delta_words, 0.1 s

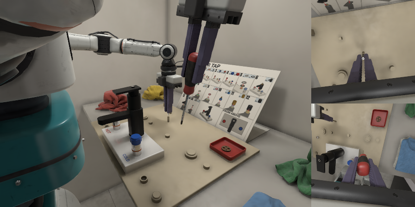R 85 80 389, -11 98 18, 52 21 -83, 29. L 53 305 701, 0 100 0, 53 0 -85, 8. Base. Camera 382, -1 36 93, 100 2 0

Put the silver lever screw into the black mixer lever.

R right 0 close 28 L up 2 close 1 B500500500
